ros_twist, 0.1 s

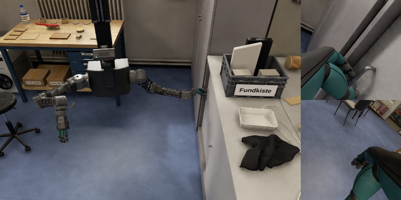R 581 -288 707, 0 0 -100, 100 0 0, 96, tips 15 -12 123, 21 106 124, 4 106 125, -13 107 122. L 27 847 487, 20 92 -34, 98 -21 0, 23, tips 16 -27 124, 21 -65 125, 4 -64 125, -12 -64 122. Base. Camera 1763 116 1887, -77 10 -63, 14 99 -2

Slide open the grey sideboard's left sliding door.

right_twist: {linear: {x: 0.000, y: 0.000, z: 0.000}, angular: {x: 0.00, y: 0.00, z: 0.00}}
right_gripper: {position: 0.096}
right_thumb: {thumb_x: 0.000, thumb_y: 0.000, thumb_z: 0.000}
right_index: {index_x: 0.000, index_y: 0.000, index_z: 0.000}
right_middle: {middle_x: 0.000, middle_y: 0.000, middle_z: 0.000}
right_ring: {ring_x: 0.000, ring_y: 0.000, ring_z: 0.000}
left_twist: {linear: {x: 0.000, y: 0.000, z: 0.000}, angular: {x: 0.00, y: 0.00, z: 0.00}}
left_gripper: {position: 0.015}
left_thumb: {thumb_x: 0.000, thumb_y: 0.000, thumb_z: 0.000}
left_index: {index_x: 0.000, index_y: 0.010, index_z: 0.000}
left_middle: {middle_x: 0.000, middle_y: 0.015, middle_z: 0.000}
left_ring: {ring_x: 0.000, ring_y: 0.015, ring_z: 0.000}
cmd_vel: {linear: {x: 0.000, y: 0.000}, angular: {z: 0.00}}
